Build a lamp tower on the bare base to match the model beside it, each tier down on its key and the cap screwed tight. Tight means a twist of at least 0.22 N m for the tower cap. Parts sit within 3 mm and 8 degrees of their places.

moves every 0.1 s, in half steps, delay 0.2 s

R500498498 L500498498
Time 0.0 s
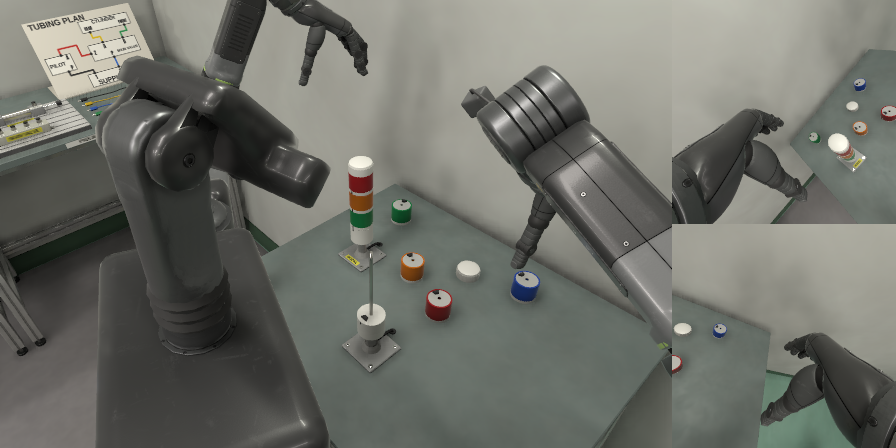C538 R565595359501600500593499537096t515488623i521606624m504606625r487607622l472604602e568574279 L495580465500600500407500462096t515512623i521394624m504394625r487393622l472396602e434597452

hold
Ri501500500r500489501l500498501
Ri502500500m501500500r500458494l502476507
Rm502500500r502436467l506446496 L499496496
Rm502500500r503448447l507438468
Ri501500500r502476456l504462454
Rl502488462
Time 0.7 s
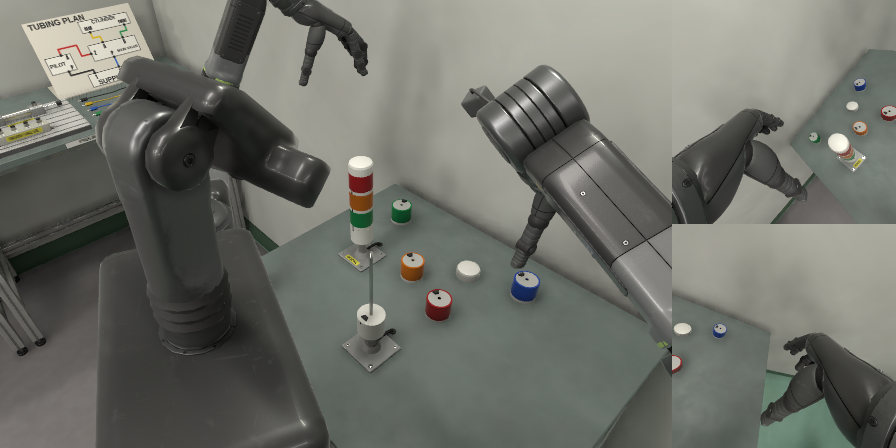C538 R565595359501600500593499537096t515488623i523605624m505606625r488551604l476564606e568574279 L495580465500600500408500462096t515512623i521394624m504394625r487393622l472396602e435597452

Rl500500484
Rr500501495l501500495
R499496496r500500498 L502502498
Rr500500498e499504504 L502510498e498512500
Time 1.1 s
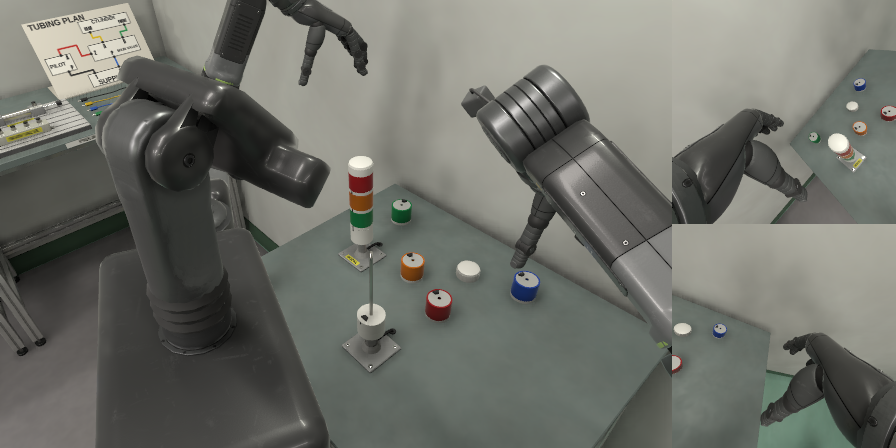C538 R565595359501600500593499537096t515488623i524605624m506606625r490540570l478538561e568574279 L495580465500600500408500462096t515512623i521394624m504394625r487393622l472396602e435597452

Rr500500498l500500499e500508508 L502520498e500522502
Rr500500498e500516510 L502528498e505532503
Re500514510 L502530498e502534502
Re501518512 L500534498e502536502
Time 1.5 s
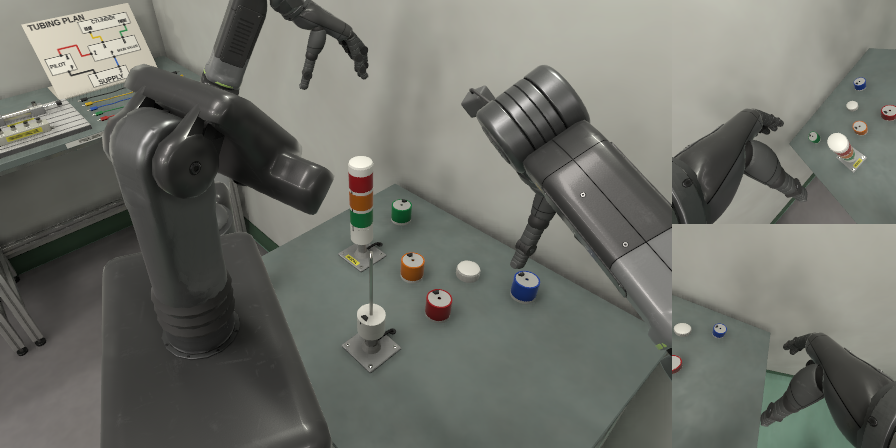C538 R565595358501600500593499537096t515488623i524605624m506606625r490540567l479539560e568576280 L496583465499600500408500462096t515512623i521394624m504394625r487393622l472396602e434601452

Re501516512 L499530496e500534502
R499500496e500516510 L497526497e498528500
Re502510508 L497516497e498520500
L497506497
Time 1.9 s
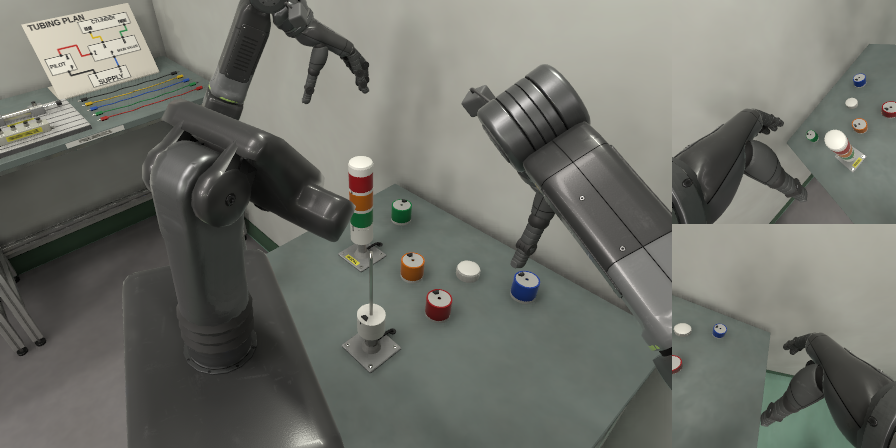C538 R565595358501600500593499537096t515488623i524605624m506606625r490540566l479539559e569580282 L496590465499600500408500462096t515512623i521394624m504394625r487393622l472396602e435608453

L499498496
hold
R500500498
hold
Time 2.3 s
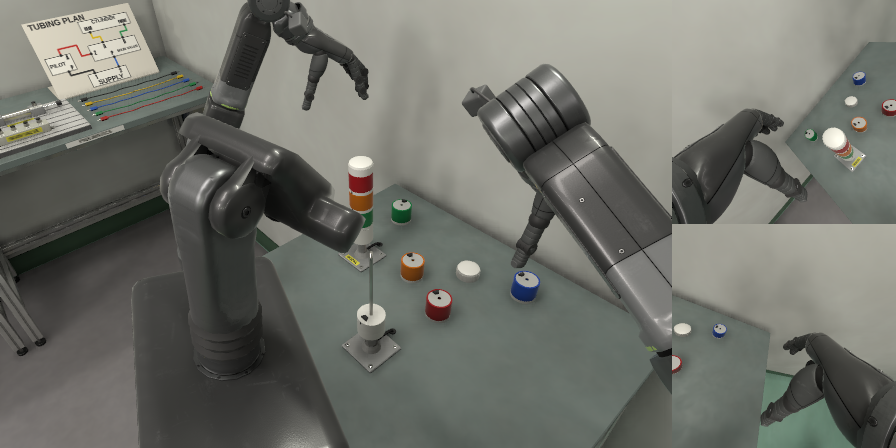C538 R565595358501600500593499537096t515488623i524605624m506606625r490540566l479539559e569580282 L496592465500600500408500462096t515512623i521394624m504394625r487393622l472396602e435609453

hold
L499498496
R498500498500500502500
R496502499503500505500
R492506502504500509500e502504498
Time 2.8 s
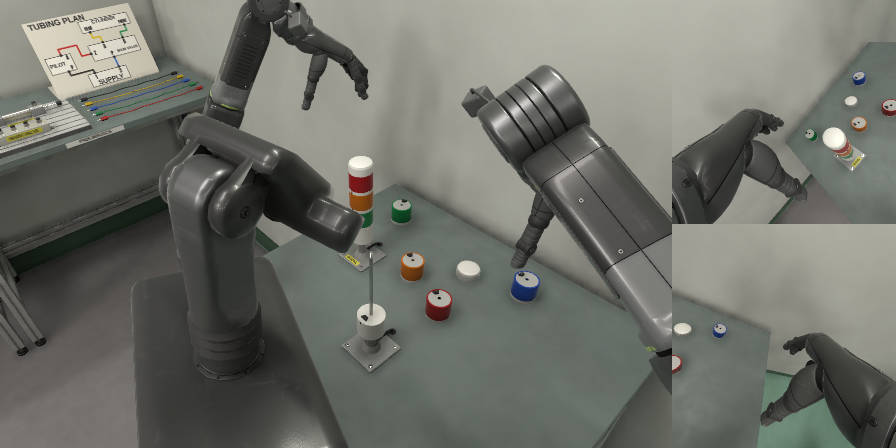C538 R565595359501600500593499537096t515488623i524605624m506606625r490540566l479539559e569580282 L496592465500600500408500462096t515512623i521394624m504394625r487393622l472396602e435609453

R489510504507500515500e501504496 Le498500500
R483512508508500521500e503504495
R477512509510500527500e505506493 Le494498499
R471514510511502532500e505508493
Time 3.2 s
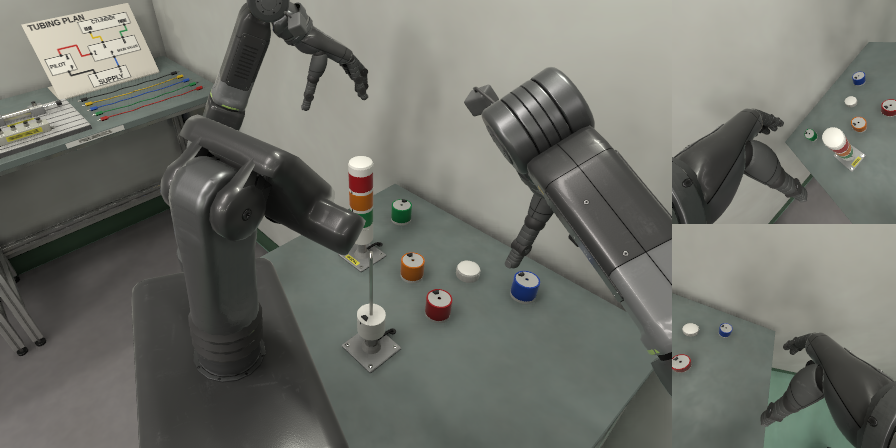C538 R563597360493600503593506537096t515488623i524605624m506606625r490540566l479539559e569581281 L496592465499600500407500462096t515512623i521394624m504394625r487393622l472396602e434609453

R470516511514504538500e506512491
R464510514515506544500e506512489
R458508513517506550500e507514486 Le500500500
R454502514516510556500e507516486
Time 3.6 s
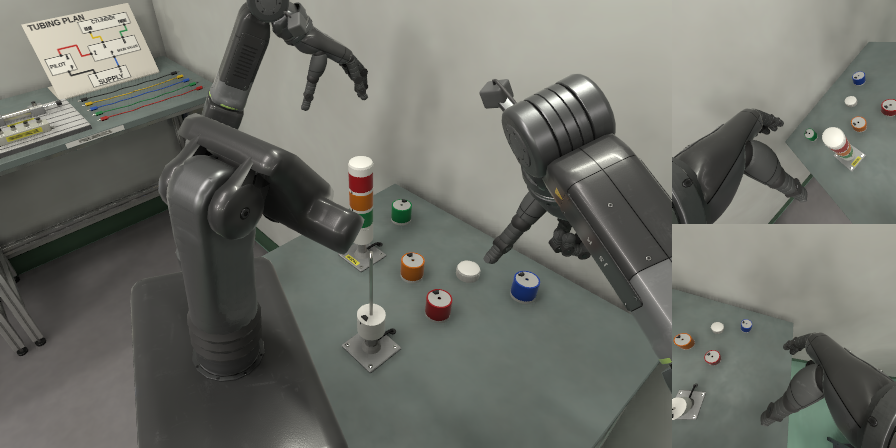C538 R556600363470595512590524537096t515488623i524605624m506606625r490540566l479539559e571583279 L495592465500600500408500462096t515512623i521394624m504394625r487393622l472396602e435610453

R452490514517512562500e507516484 Le491496498
R452482514517516568500e509520484
R454468516516520574500e506518480
R458458515513524581500e508520480 Le500502500
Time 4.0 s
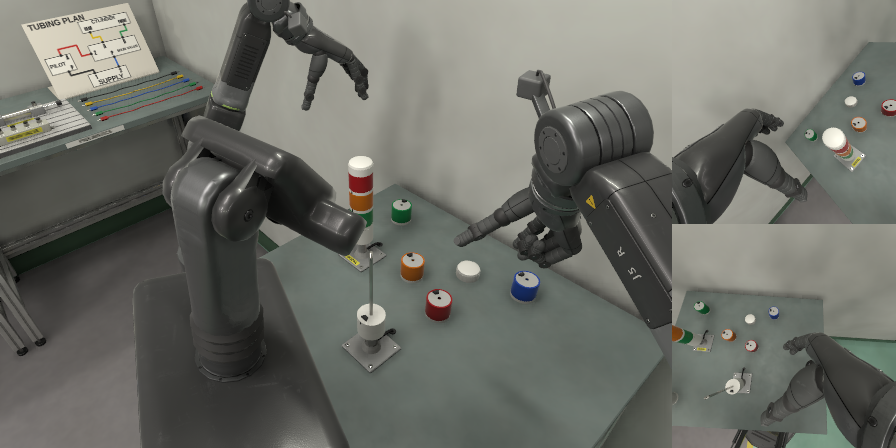C538 R546599367437573525577554535096t515488623i524605624m506606625r490540566l479539559e572587276 L496592465499600500408500462096t515512623i521394624m504394625r487393622l472396602e434609453

R466444513512526587500e510524478
R478426513509528592500e507522476
R494418511507530601500e509526476
R514408509504530604500e507524474 Le498500498
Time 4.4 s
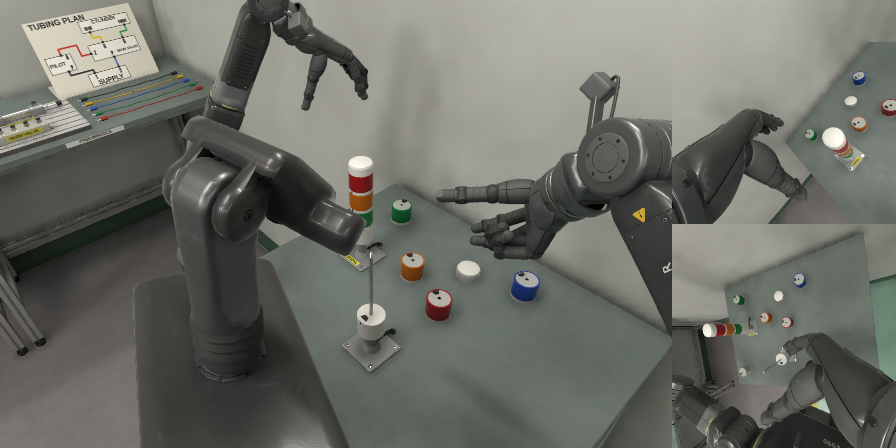C538 R537588371413526543541586531096t515488623i524605624m506606625r490540566l479539559e574591271 L496592465500600500408500462096t515512623i521394624m504394625r487393622l472396602e435610453

R537406509499530609500e507528476
R551400510497528611500e504522481 Le493496497
R556408515494524614500e503520487
R552408524490518615500e502514500 Le493496497
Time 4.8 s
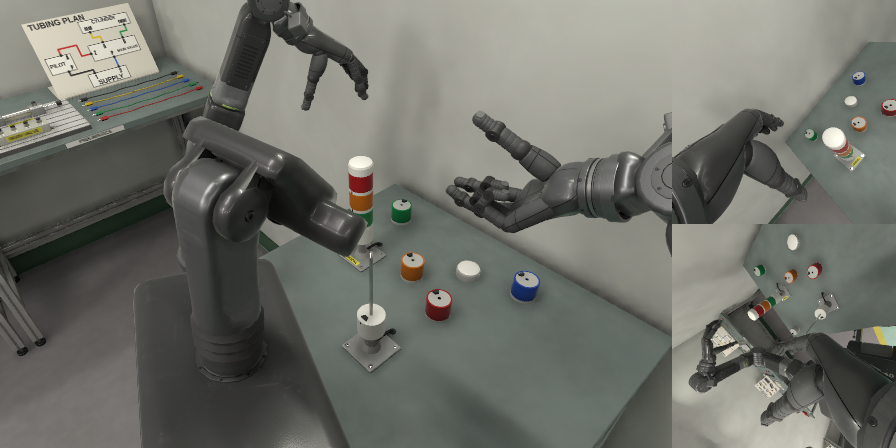C538 R542567375429465561479593529096t515488623i524605624m506606625r490540566l479539559e575596266 L496592465500600500407500462096t515512623i521394624m504394625r487393622l472396602e435610453

R542422536484512618500e503510516
R532438553478506617500e502504530
R522452565472504616500e498492539
R518468566467504613500e497486542 Le494496499
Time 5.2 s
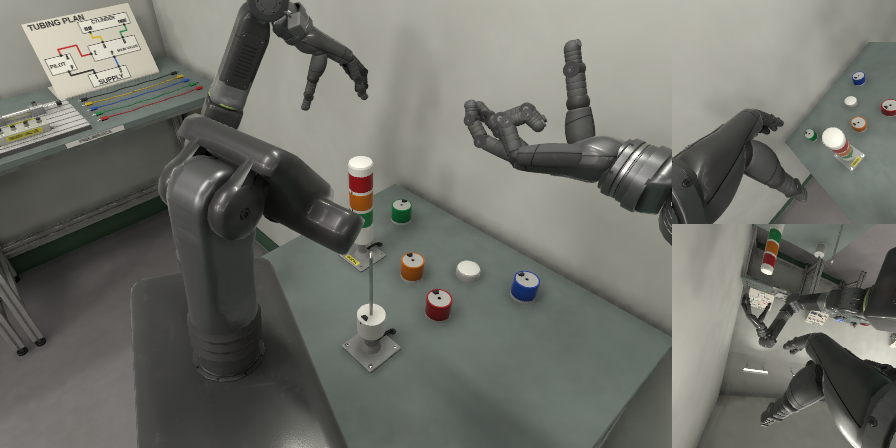C538 R554549381482434572420553528096t515488623i524605624m506606625r490540566l479539559e575597268 L495592465499600500408500462096t515512623i521394624m504394625r487393622l472396602e435610453

R519480559464506608500e493478536
R525492550462510600500
R530494537463514594500
R536506523464518589500
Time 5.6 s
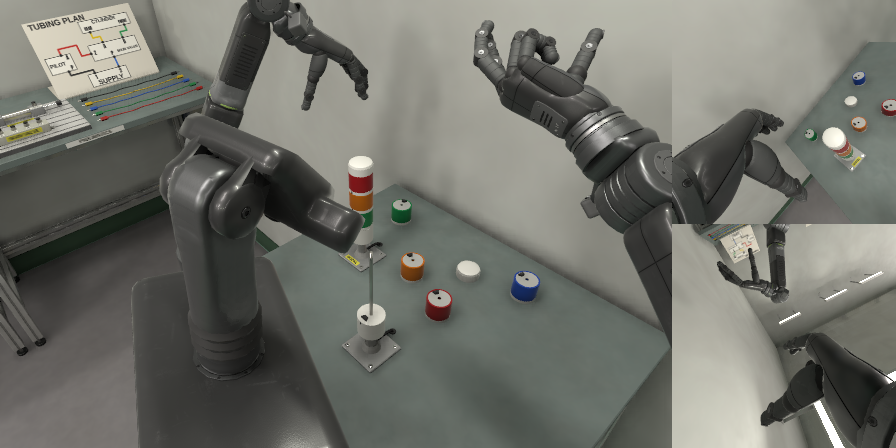C538 R561544395530458586405487527096t515488623i524605624m506606625r490540566l479539559e574592275 L495592465499600500408500462096t515512623i521394624m504394625r487393622l472396602e434609453

R543518511462522590500e487464507
R552534503462526590500e487464505
R560552491460528592500
R563562480462530592500
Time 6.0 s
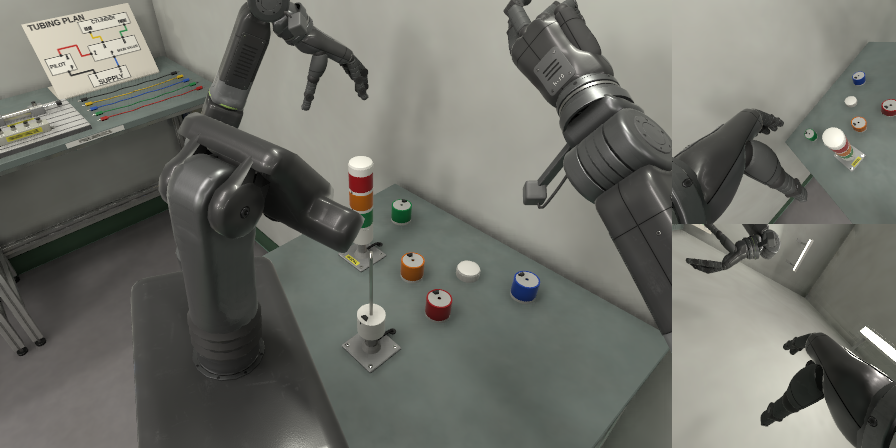C538 R570549400552509585433442547096t515488623i524605624m506606625r490540566l479539559e571585276 L496592465499600500408500462096t515512623i521394624m504394625r487393622l472396602e434609453

R559568469464532589500e489474494
R549568463466530583500e486470493
R536560456469528576500e486470491
R523552452470528572500e488474492
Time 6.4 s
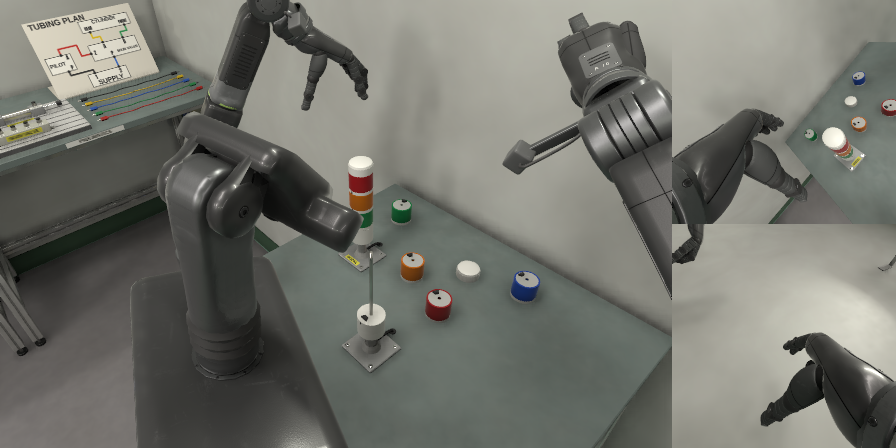C538 R582564396544562564488433573096t515488623i524605624m506606625r490540566l479539559e569579274 L495592465499600500408500462096t515512623i521394624m504394625r487393622l472396602e435610453

R508544451473526567500e489478494
R498536453476524560500e491480496
R494532454477522556500e491484496
R490520455480518551500e491482496
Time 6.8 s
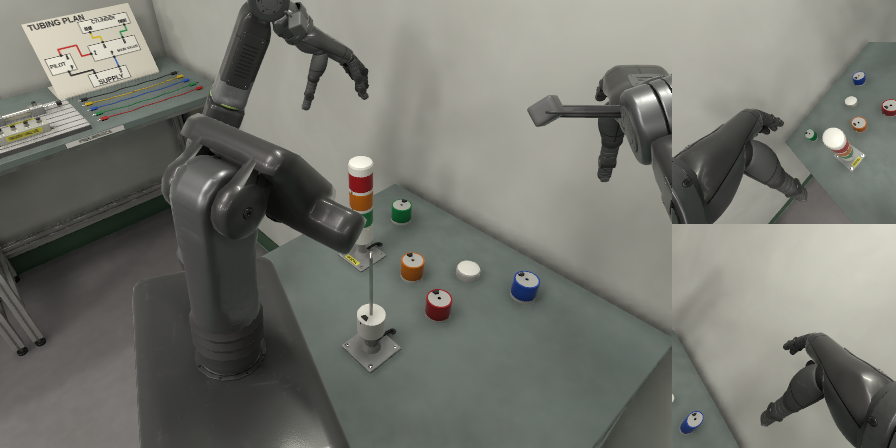C538 R585576386516588544532453582096t515488623i524605624m506606625r490540566l479539559e567575272 L495592465500600500408500462096t515512623i521394624m504394625r487393622l472396602e435610453

R487520460481516545500e493488497
R484508464484514538500e491486498
R483506469486510532500e492488500
R486504472489508525500e496492499
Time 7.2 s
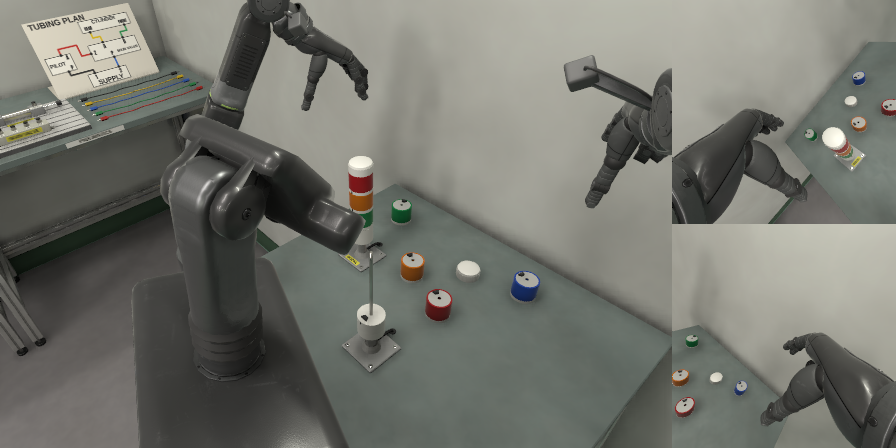C538 R582581377489595531555480581096t515488623i524605624m506606625r490540566l479539559e566572271 L496592465500600500407500462096t515512623i521394624m504394625r487393622l472396602e434609453

R489500478492506520500e496494499
R490498484493504514500
R494502489496502509500
hold
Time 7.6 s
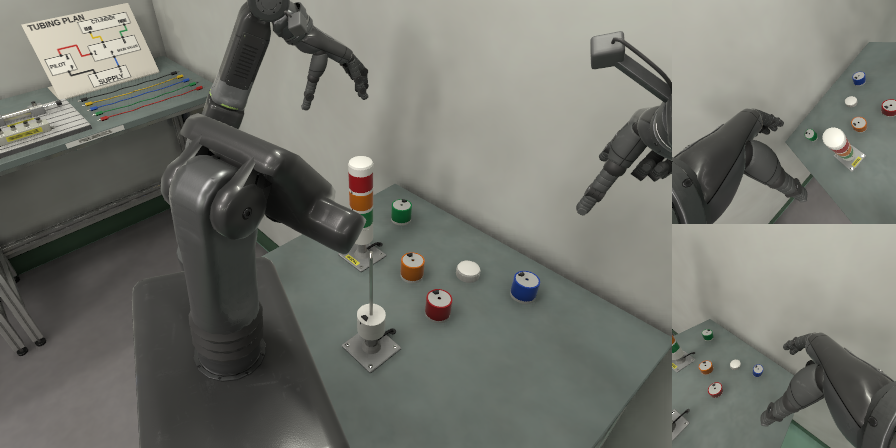C538 R579582373474593525561496579096t515488623i524605624m506606625r490540566l479539559e565571270 L496592465500600500408500462096t515512623i521394624m504394625r487393622l472396602e435610453

hold
R499498496
hold
R499498496
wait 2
R499498494
R496496493
R497496495
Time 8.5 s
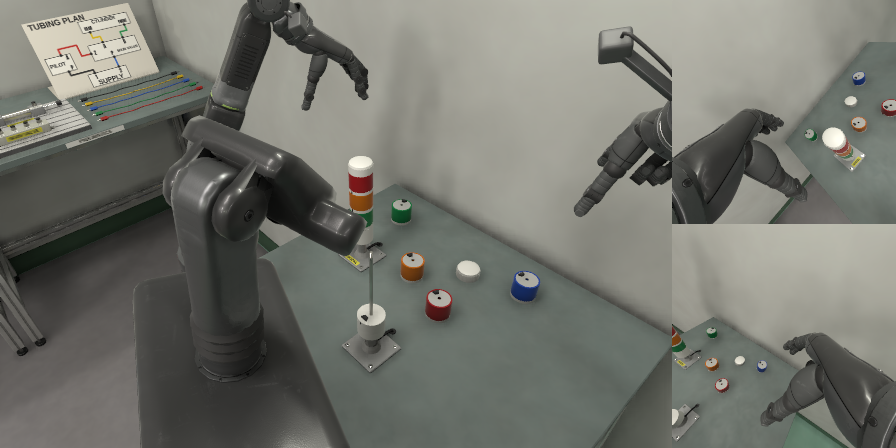C538 R578582372472593524562499579096t515488623i524605624m506606625r490540566l479539559e565571270 L496592465500600500408500462096t515512623i521394624m504394625r487393622l472396602e435610453

hold
hold
B500500501
B499501508
B496502520
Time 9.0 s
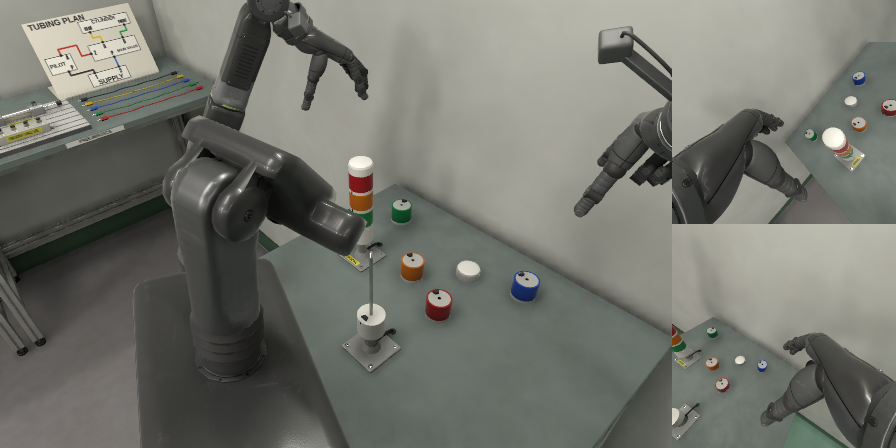C538 R578582371472593524562499579096t515488623i524605624m506606625r490540566l479539559e565571270 L496592465500600500408500462096t515512623i521394624m504394625r487393622l472396602e435610453

B494503533
B492504545
B491505555
B489505562
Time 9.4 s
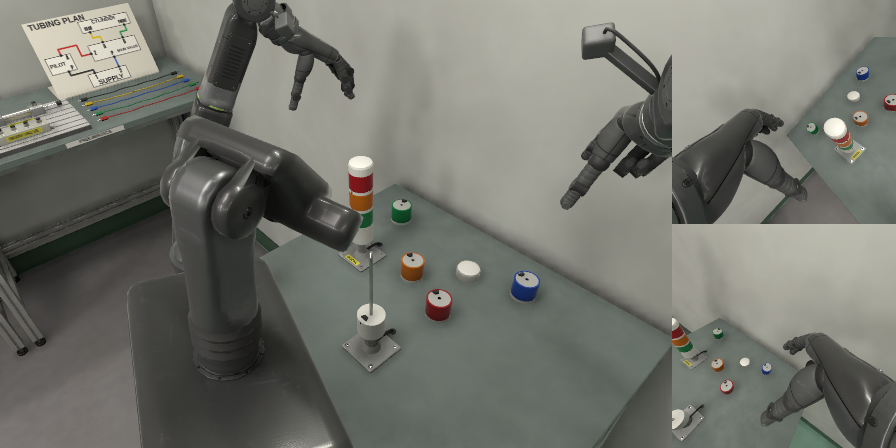C538 R572582380470593522556499583096t515488623i524605624m506606625r490540566l479539559e566571280 L483592467499600500410500455096t515512623i521394624m504394625r487393622l472396602e420610450

B488506570
B487506575
B487506576
B486506577
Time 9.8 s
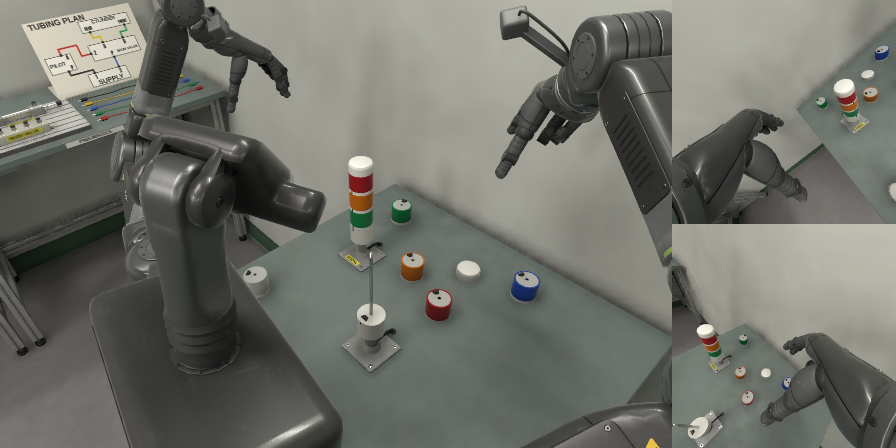C538 R552582400466593515539499592096t515488623i524605624m506606625r490540566l479539559e566571301 L448592468499600500421500439096t515512623i521394624m504394625r487393622l472396602e389610439

B487506574
R501498496500502500500 B488506569
B489506563
B490505554
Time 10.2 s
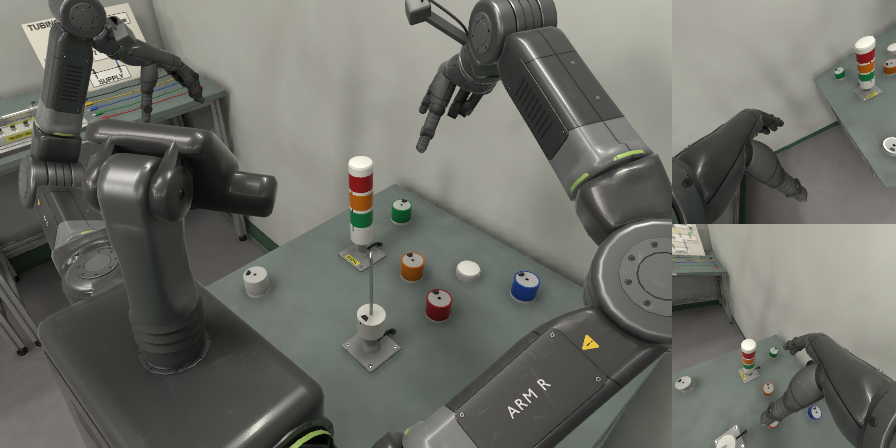C538 R525582418464593507517499599096t515488623i524605624m506606625r490540566l479539559e561571325 L408592460500600500437500422096t515512623i521394624m504394625r487393622l472396602e357610419

B492504545
B494503533
B497502521
hold
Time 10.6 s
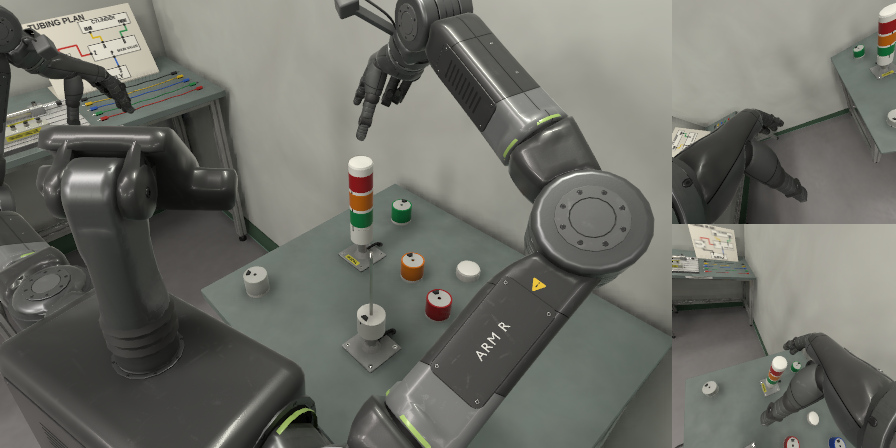C538 R504582426463593502502499600096t515488623i524605624m506606625r490540566l479539559e555571338 L382592450500600500449500414096t515512623i521394624m504394625r487393622l472396602e340610403

hold
hold
hold
hold
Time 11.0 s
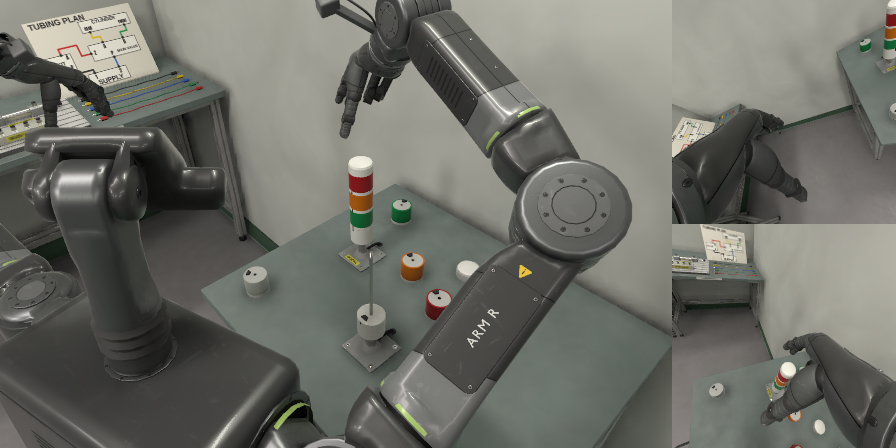C538 R501582427463593501500499600096t515488623i524605624m506606625r490540566l479539559e554571340 L378592449499600500452500413096t515512623i521394624m504394625r487393622l472396602e339610402

hold
hold
hold
R512508516500506502500t500503501i500494501m500497500
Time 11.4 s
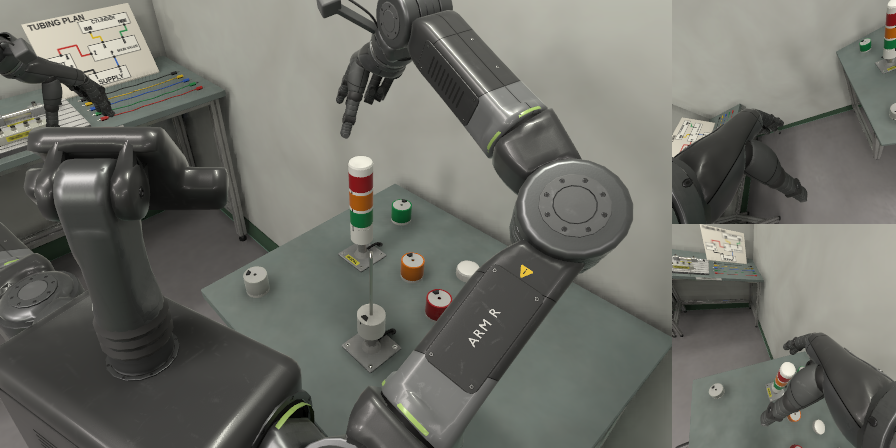C538 R501582427463593501500499600096t515488623i524605624m506606625r490540566l479539559e554571340 L378592449499600500452500413096t515512623i521394624m504394625r487393622l472396602e339610402

R522520538500512502500t500508501i500489501m500492500
R532536563499516504500t500512501i500493501m500488500
R539544576501520506500t500506500i500495500m500489500
R542552581501524506500t500504500i500496500m500495500e483524536
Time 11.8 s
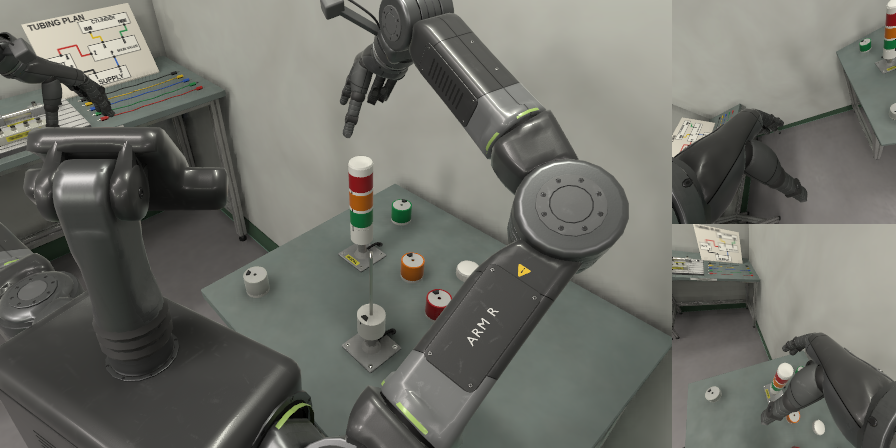C538 R504585433462593503505499600091t515493624i524597626m506601625r490540566l479539559e553573343 L378592448499600500452500413096t515512623i521394624m504394625r487393622l472396602e339610402

R543556579501524506500t500503500i500498500e481524537
R541560577503524505500t500509501i500496500m500497500r500501498l500501499e480530539
R541564575503524505500t500502500i500499500m500499500r500501500l501500500e480536539
R540570573503526505500e478538539 Le500502502
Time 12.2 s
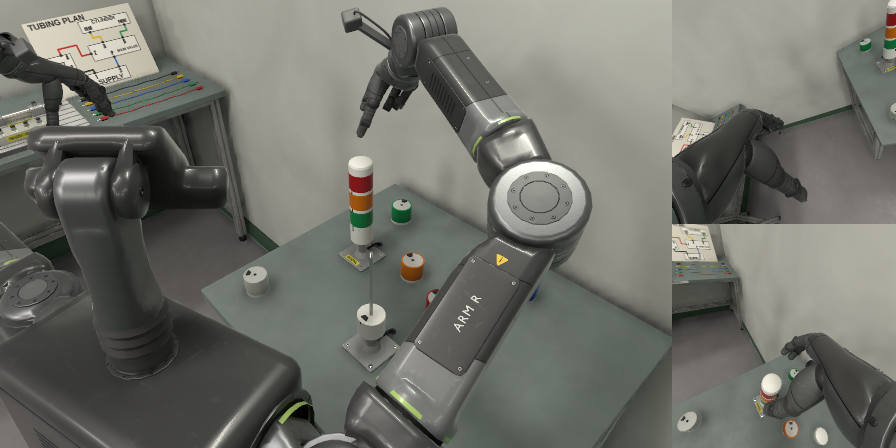C538 R512596450459591509520500598078t515500624i524593626m506593625r490540566l479539559e549579351 L378592449499600500452500413096t515512623i521394624m504394625r487393622l472396602e338610401

R537572570503526505500r500500501l500500501e475538538
R536580564503524505500e477544538
R533580560503524505500
R530584555505526505500
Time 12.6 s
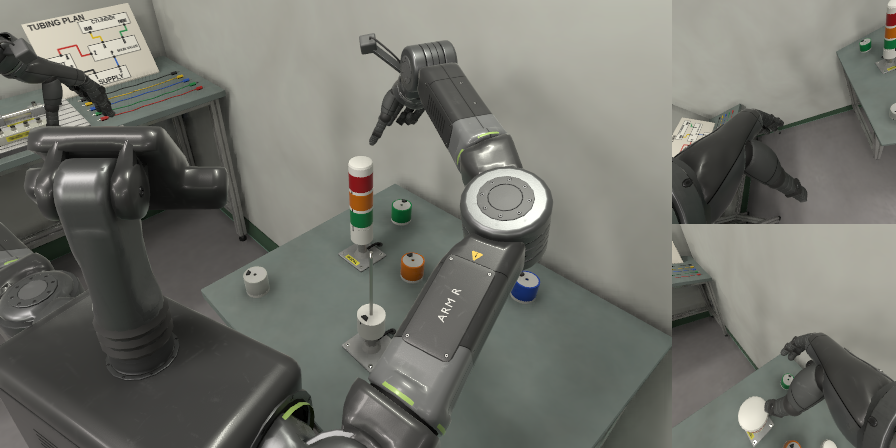C538 R519611465458589517537500593075t515502624i524592626m506592625r490541566l479539560e545587359 L378592449499600500452500413096t515512623i521394624m504394625r487393622l472396602e339610402

R527590549505526505500
R524594544505524505500
R522600538505524505500
R518604529505524503500
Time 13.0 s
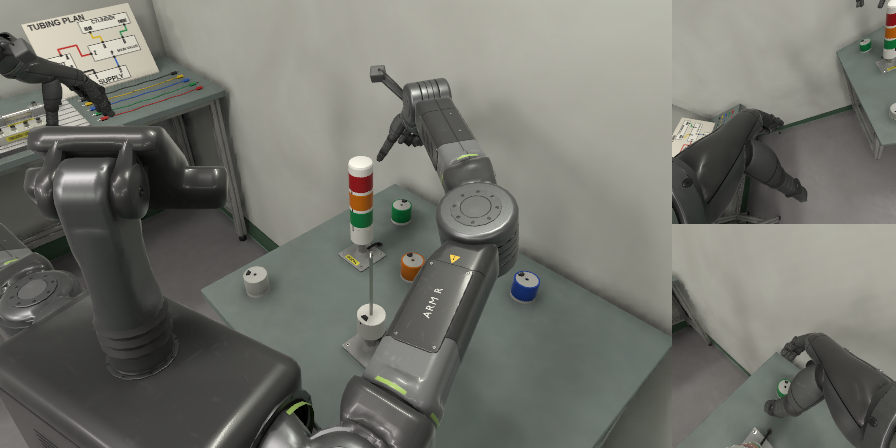C538 R525628477458587526552499585076t515501624i524592626m506592625r490541566l478539560e540598365 L378592449499600500452500412096t515512623i521394624m504394625r487393622l472396602e338610401

R513604522505524503500e477546519
R509598512505524503500e483540514 Le500502500
R503586505505522503500e486534511
R502568500503516503500e491528508
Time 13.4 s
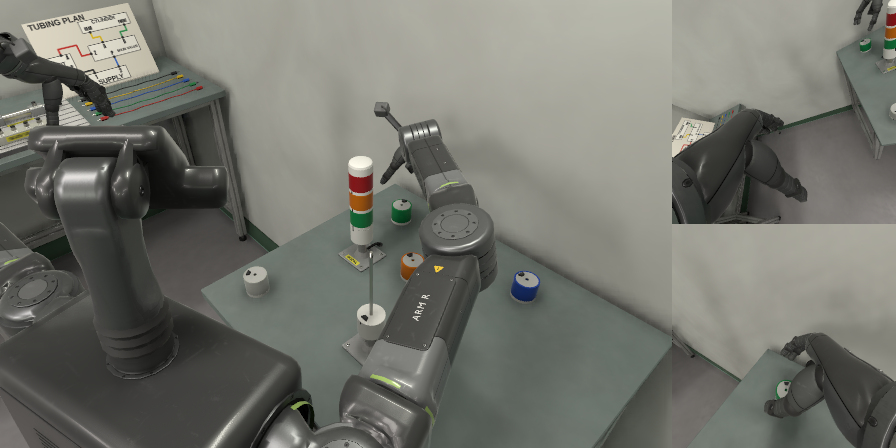C538 R529650484461585535566499576076t515501624i524592626m506592625r490541566l478539560e537608369 L378592449499600500452500413096t515512623i521394624m504394625r487393622l472396602e338610401

R502548498503510503500
R502524498
R502506498500502500500
hold
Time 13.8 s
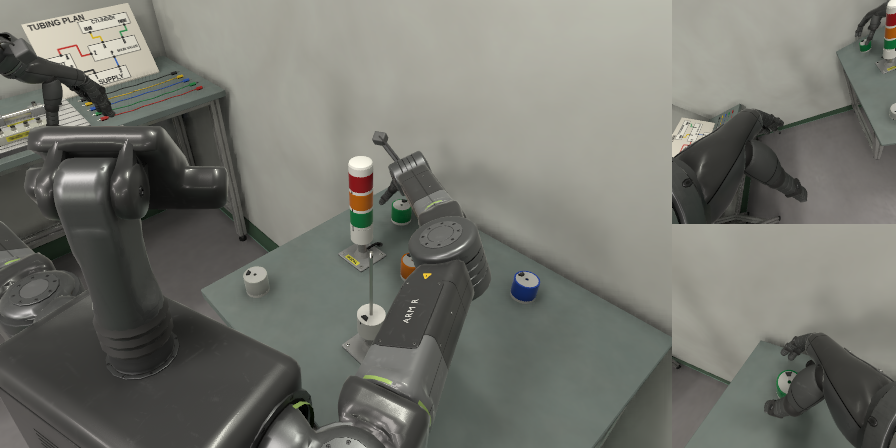C538 R529663484462583541573499569076t515501624i524592626m506592625r490541566l478539560e536612369 L378592449499600500452500413096t515512623i521394624m504394625r487393622l472396602e339610402

R499496496
hold
hold
hold
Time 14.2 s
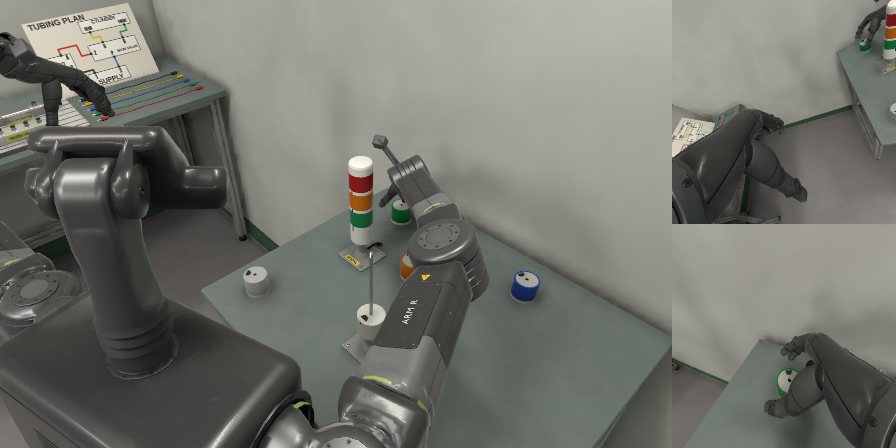C538 R529663484463583541573499568076t515501624i524592626m506592625r490541566l478539560e536612370 L378592449499600500452500413096t515512623i521394624m504394625r487393622l472396602e339610402

hold
hold
R502496498
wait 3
R510486490
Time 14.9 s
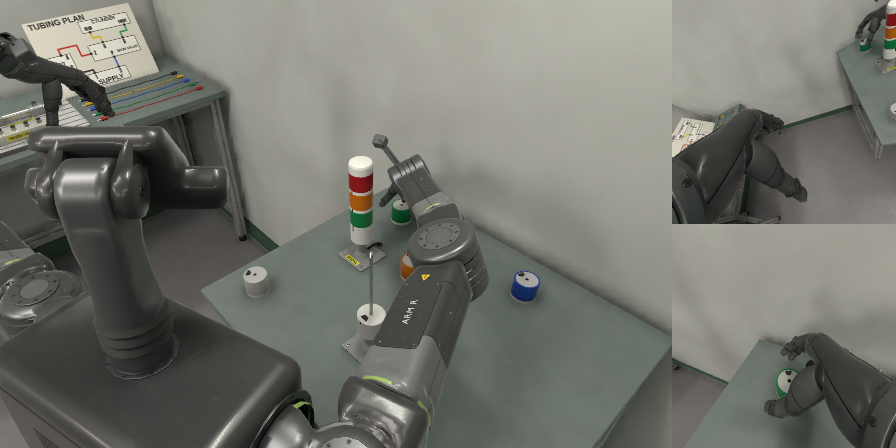C538 R529663485463583541573499568076t515501624i524592626m506592625r490541566l478539560e536612370 L378592449499600500452500413096t515512623i521394624m504394625r487393622l472396602e339610402

R519478486
R524488487
R514510491
R507516494
hold
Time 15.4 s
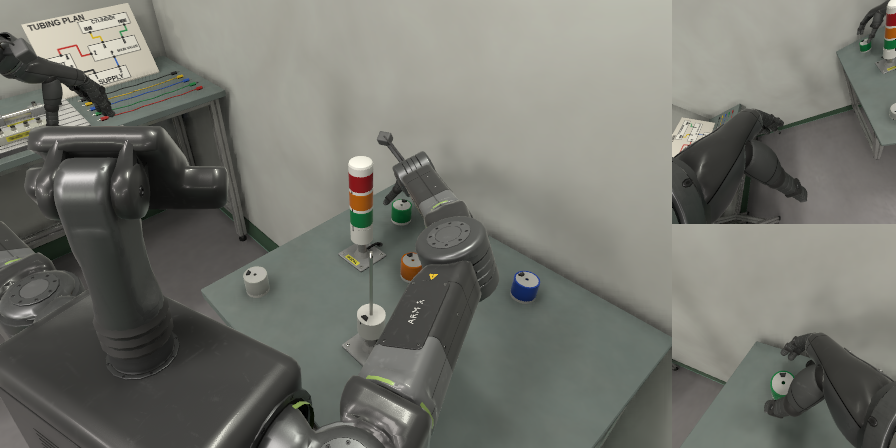C538 R532661483463583541573499568076t515501624i524592626m506592625r490541566l478539560e539611368 L378592448499600500452500413096t515512623i521394624m504394625r487393622l472396602e339610402

hold
hold
R501520496t500503500i500498500m500497500
R501542496i500499500m500499500
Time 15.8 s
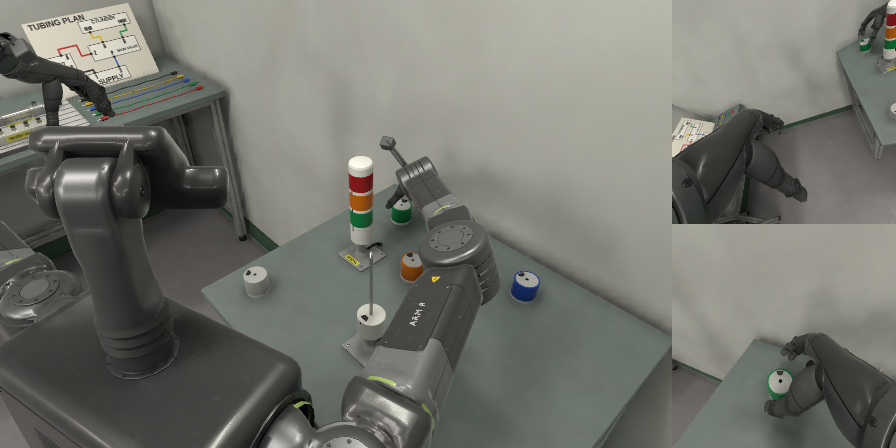C538 R533663483463583541573499568076t515501624i524592626m506592625r490541566l478539560e539612368 L378592449499600500452500413096t515512623i521394624m504394625r487393622l472396602e339610402

R500548498t500508500i500497500m500496500r500500498l501500498
R500532500t500504500i500496500m500496500r500499500l501500500
R498516498t500508500i500491500m500491500
Rt500511500i500489500m500488500r500500501l500500501
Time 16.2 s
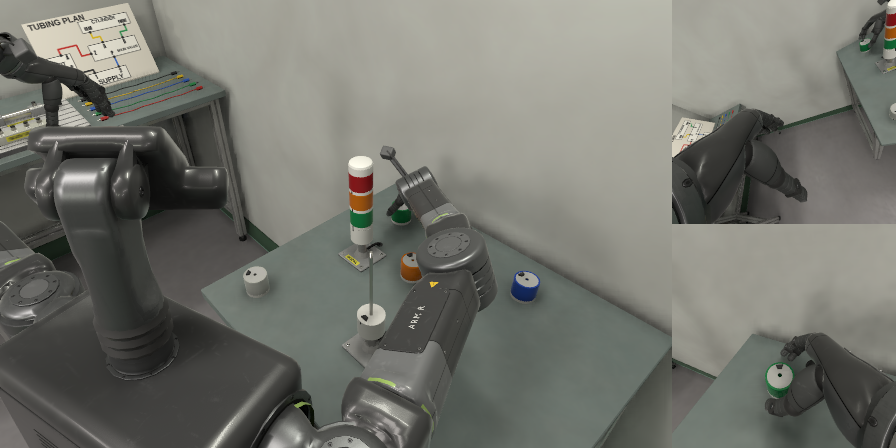C538 R533670483463583541573499568068t515506624i524590626m506589625r490541565l479539559e538617369 L378592449499600500452500413096t515512623i521394624m504394625r487393622l472396602e339610402

Rt500511500i500489500m500488500
Rt500510500i500488500m500488500
R501496496t499500500i500499500m500499500
Rt500505499i500500499m500499499r500500498l500500499
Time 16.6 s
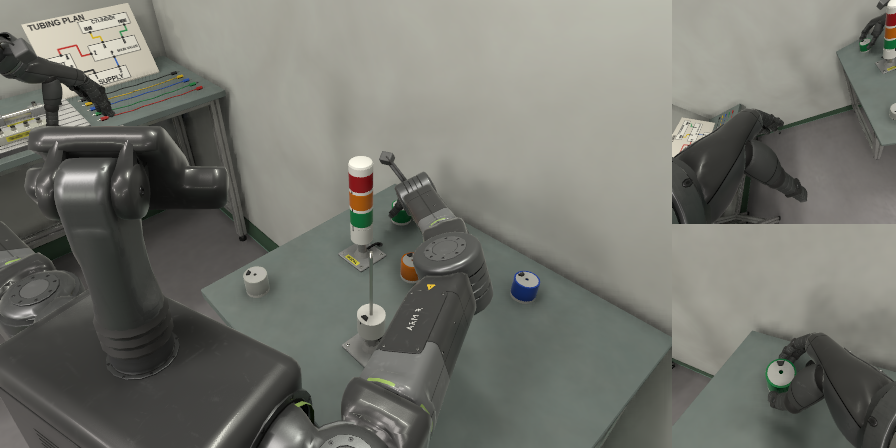C538 R533672483463583541573499568046t515516624i524578626m506577626r490540566l479539560e538617369 L378592449499600500452500413096t515512623i521394624m504394625r487393622l472396602e339610402

R501494496t500511498i500499499m500498498r500500497l501500497
R502492498i500497499m500496498
R502480498502496500500t501511499i499494500m500493499r500500497l501501497
R501468496500490500500i499493500m500492499r500500497l501500497
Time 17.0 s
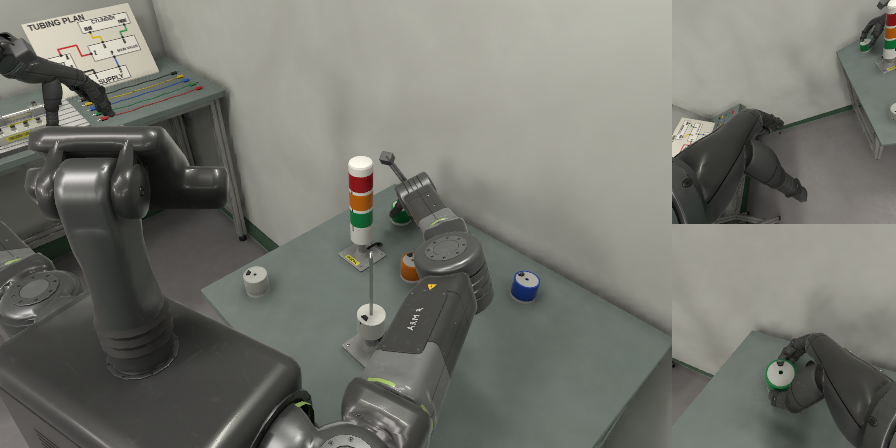C538 R533672483463583541573499568045t515517624i524577625m506578625r490540564l479539558e538617369 L378592449499600500452500413096t515512623i521394624m504394625r487393622l472396602e339610402

R501448494500482502500
R500434490500474502500r500500497l500500498
R498420482500468500500e522474487
R495414475500462500500t501512498i500495499m500495499r500501497l500500498e523472485
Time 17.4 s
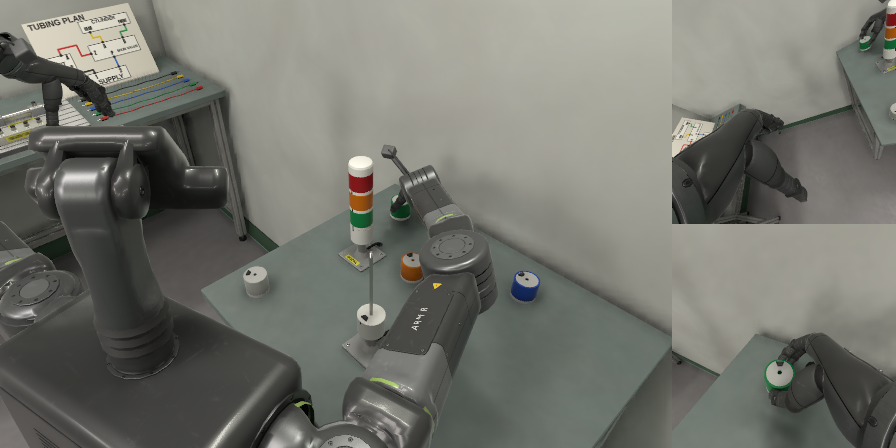C538 R533664482459583537567500575044t515517624i523576626m506575625r490540561l479539555e541615367 L378592449499600500452500413096t515512623i521394624m504394625r487393622l472396602e339610402

R493410465500460500500e527472482
R491416457500460500500r500501498l500501498e528478480
R490420451502460500500e530478477
R488426443500460502500
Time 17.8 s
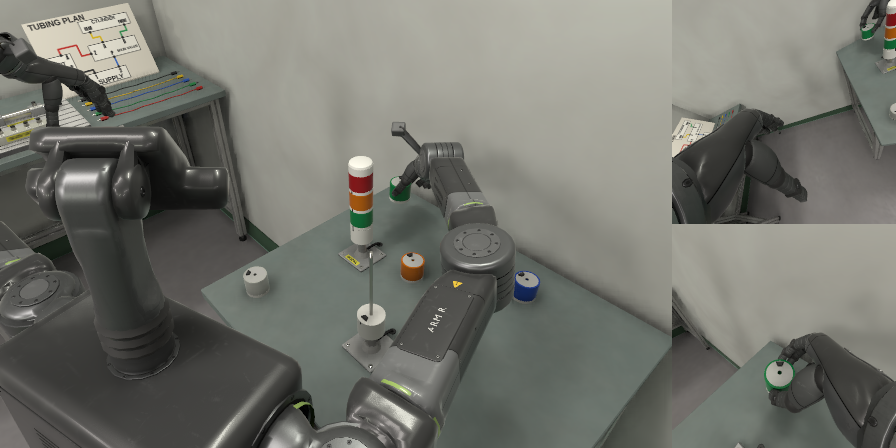C538 R531648477451583526546500589044t515517624i524576626m506576625r490541558l479540553e547609363 L378592449499600500452500413096t515512623i521394624m504394625r487393622l472396602e339610402

R487430437500460502500r499501499l500501499
R483434432500460500500
R481440428500460500500
R480446425498460500500r500502499
